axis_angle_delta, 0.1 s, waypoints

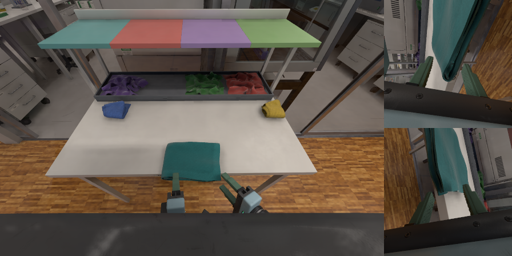R 326 -116 833, 81 50 -31, 36 0 93, 55. L 327 55 835, 93 11 -35, -35 0 -94, 55. Base. Head 0 52. Camera 175 0 1337, 62 0 -78, 0 -100 0

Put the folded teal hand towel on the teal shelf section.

right position: 0.1 -0.1 -1.7; rotation: 0.04 0.99 0.14 0.4; gripper: 6.0
left position: 0.0 0.1 -1.6; rotation: 0.15 0.98 0.12 0.7; gripper: 6.0
base: 0.0 0.0 0.0
head: 0.0 -0.1
